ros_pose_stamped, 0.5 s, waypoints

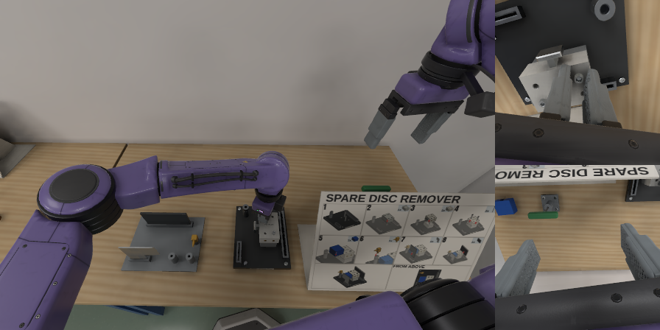R 353 -383 383, 0 0 -100, 10 99 0, 94. L 391 -140 97, 0 0 -100, 77 -64 0, 18. Base. Camera 125 -19 659, 63 -16 -76, -24 -97 0
right_pose: {position: {x: 0.3530, y: -0.3830, z: 0.3826}, orientation: {x: 0.052, y: 0.999, z: 0.000, w: 0.002}}
right_gripper: {position: 0.0940}
left_pose: {position: {x: 0.3909, y: -0.1399, z: 0.0970}, orientation: {x: 0.905, y: 0.425, z: 0.001, w: 0.001}}
left_gripper: {position: 0.0180}
base: {forward: 0.0000, left: 0.0000, turn_left: 0.000}

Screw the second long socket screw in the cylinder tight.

right_pose: {position: {x: 0.3523, y: -0.3826, z: 0.3829}, orientation: {x: 0.052, y: 0.999, z: 0.000, w: 0.002}}
left_pose: {position: {x: 0.3902, y: -0.1402, z: 0.0978}, orientation: {x: 0.521, y: 0.854, z: 0.001, w: 0.001}}
